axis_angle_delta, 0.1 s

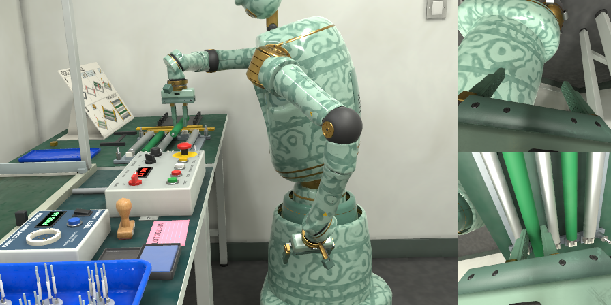R 480 -1 837, 0 0 -100, 99 16 0, 24. L 28 258 485, 23 -59 -78, 93 37 -1, 110. Base. Camera -81 1602 1165, 23 -94 -25, -97 -22 -4

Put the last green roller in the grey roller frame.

right position: 0.0 -0.1 -0.8; rotation: 0.51 -0.05 -0.86 0.2; gripper: 1.5
left position: 0.0 0.0 0.0
base: 0.0 0.0 0.0
